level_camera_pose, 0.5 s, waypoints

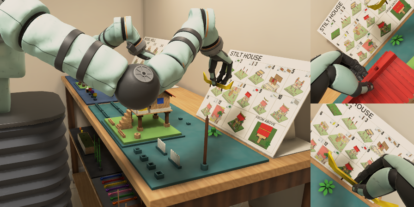R 185 185 860, -9 98 18, 91 0 40, 0, tips 13 32 104, 17 45 105, 3 45 105. L -5 211 995, 1 100 1, -93 1 -37, 8, tips 13 -29 105, 18 -50 105, 4 -49 105. Base. Camera 388, 0 28 96, 100 0 0
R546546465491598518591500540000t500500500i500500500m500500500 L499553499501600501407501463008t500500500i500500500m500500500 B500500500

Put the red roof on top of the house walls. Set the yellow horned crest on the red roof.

Rt501506498i500495498m501498499 L499553499502600502407502463012t500503500i500497500m500498500
